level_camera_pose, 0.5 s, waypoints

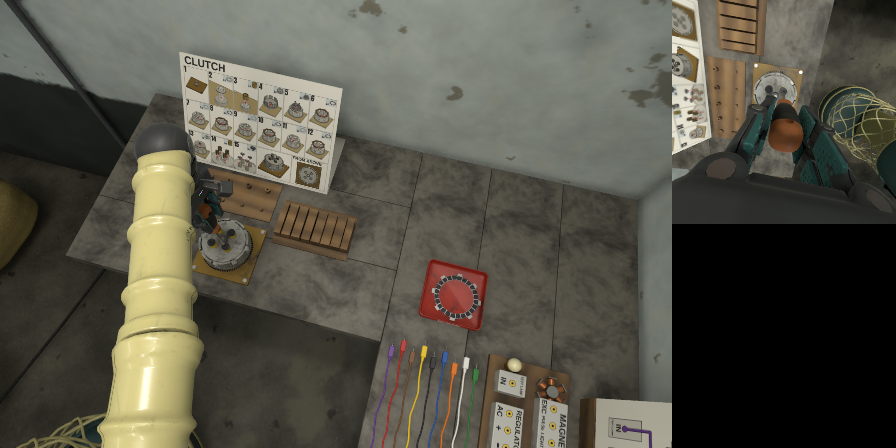R -271 802 375, -1 100 -2, -41 -2 -91, 31. Base. Camera 1071, 0 91 40, 100 0 0
R432701344499600498459498409031 B500500500

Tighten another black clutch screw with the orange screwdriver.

R433701344497600499400497502000
